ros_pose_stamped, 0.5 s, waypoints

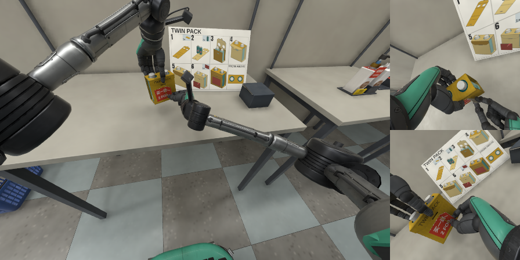R 664 -25 87, 63 70 -32, 72 -69 -8, 0, tips 16 45 123, 19 55 124, 7 45 62, -10 43 56, -22 42 51. L 698 10 154, -13 -5 -99, -93 -35 14, 45, tips 16 -15 124, 21 -75 125, 4 -74 125, -12 -74 122, -27 -72 109. Base. Head -12 32. Camera 193 -18 374, 68 -17 -72, -19 -98 5
right_pose: {position: {x: 0.6637, y: -0.0251, z: 0.0873}, orientation: {x: -0.755, y: -0.300, z: -0.522, w: 0.258}}
right_gripper: {position: 0.0000}
right_thumb: {thumb_x: 0.0164, thumb_y: 0.0454, thumb_z: 0.1229}
right_index: {index_x: 0.0185, index_y: 0.0551, index_z: 0.1245}
right_middle: {middle_x: 0.0068, middle_y: 0.0447, middle_z: 0.0623}
right_ring: {ring_x: -0.0100, ring_y: 0.0432, ring_z: 0.0558}
right_little: {little_x: -0.0219, little_y: 0.0418, little_z: 0.0510}
left_pose: {position: {x: 0.6984, y: 0.0098, z: 0.1543}, orientation: {x: 0.822, y: -0.566, z: -0.038, w: 0.056}}
left_gripper: {position: 0.0446}
left_thumb: {thumb_x: 0.0160, thumb_y: -0.0151, thumb_z: 0.1245}
left_index: {index_x: 0.0210, index_y: -0.0749, index_z: 0.1254}
left_middle: {middle_x: 0.0036, middle_y: -0.0744, middle_z: 0.1250}
left_ring: {ring_x: -0.0120, ring_y: -0.0742, ring_z: 0.1219}
left_little: {little_x: -0.0272, little_y: -0.0715, little_z: 0.1094}
base: {forward: 0.0000, left: 0.0000, turn_left: 0.000}
head: {pan: -0.201, tilt: 0.559}

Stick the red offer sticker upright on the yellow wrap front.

right_pose: {position: {x: 0.6651, y: -0.0287, z: 0.0875}, orientation: {x: -0.756, y: -0.300, z: -0.522, w: 0.257}}
right_gripper: {position: 0.0002}
right_thumb: {thumb_x: 0.0178, thumb_y: 0.0596, thumb_z: 0.1166}
right_index: {index_x: 0.0194, index_y: 0.0402, index_z: 0.1181}
right_middle: {middle_x: 0.0068, middle_y: 0.0442, middle_z: 0.0627}
right_ring: {ring_x: -0.0103, ring_y: 0.0426, ring_z: 0.0560}
right_little: {little_x: -0.0214, little_y: 0.0414, little_z: 0.0510}
left_pose: {position: {x: 0.6982, y: 0.0103, z: 0.1555}, orientation: {x: 0.822, y: -0.566, z: -0.039, w: 0.057}}
left_gripper: {position: 0.0299}
left_thumb: {thumb_x: 0.0150, thumb_y: -0.0361, thumb_z: 0.1205}
left_index: {index_x: 0.0215, index_y: -0.0651, index_z: 0.1234}
left_middle: {middle_x: 0.0046, middle_y: -0.0657, middle_z: 0.1223}
left_ring: {ring_x: -0.0114, ring_y: -0.0714, ring_z: 0.1209}
left_little: {little_x: -0.0271, little_y: -0.0710, little_z: 0.1092}
